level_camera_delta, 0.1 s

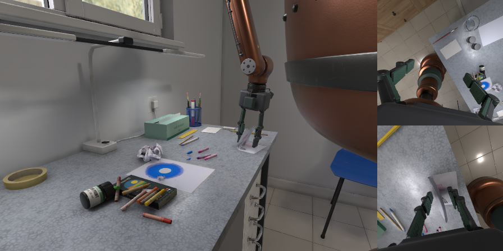R 221 246 792, -9 99 7, 77 11 -63, 48. L -144 -87 44, 0 100 0, -28 0 96, 138. Camera 278, 0 23 97, 100 1 0

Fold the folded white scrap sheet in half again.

R502499498488500486511 L501500500
